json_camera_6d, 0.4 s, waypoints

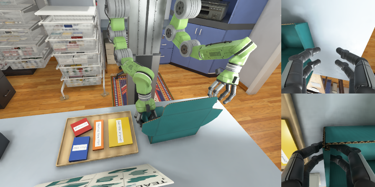R 31 153 725, 7 88 46, 97 -18 19, 7, tips 18 -16 144, 18 7 141, -18 6 139, -18 -15 144. L 391 28 713, -21 89 40, 96 11 26, 39, tips 18 27 147, 18 -27 146, -18 -28 146, -18 27 147. Base. Camera 1500, 5 -75 -65
{"right": {"position": [0.031, 0.153, 0.725], "rotation": [-0.251, -0.432, 0.866, 0.965, -0.179, 0.191], "gripper": 0.007, "thumb": [0.018, -0.016, 0.144], "index": [0.018, 0.007, 0.141], "middle": [-0.018, 0.006, 0.139], "ring": [-0.018, -0.015, 0.144]}, "left": {"position": [0.391, 0.028, 0.713], "rotation": [-0.186, -0.437, 0.880, 0.961, 0.107, 0.256], "gripper": 0.039, "thumb": [0.018, 0.027, 0.147], "index": [0.018, -0.027, 0.146], "middle": [-0.018, -0.028, 0.146], "ring": [-0.018, 0.027, 0.147]}, "base": [0.000, 0.000, 0.000]}

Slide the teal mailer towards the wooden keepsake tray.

{"right": {"position": [0.029, 0.156, 0.727], "rotation": [-0.250, -0.435, 0.865, 0.965, -0.182, 0.187], "gripper": 0.000, "thumb": [0.019, -0.013, 0.143], "index": [0.018, 0.006, 0.140], "middle": [-0.018, -0.001, 0.136], "ring": [-0.018, -0.009, 0.142]}, "left": {"position": [0.389, 0.029, 0.712], "rotation": [-0.186, -0.437, 0.880, 0.961, 0.106, 0.256], "gripper": 0.039, "thumb": [0.018, 0.028, 0.147], "index": [0.018, -0.028, 0.146], "middle": [-0.018, -0.028, 0.146], "ring": [-0.018, 0.028, 0.147]}, "base": [0.000, 0.000, 0.000]}
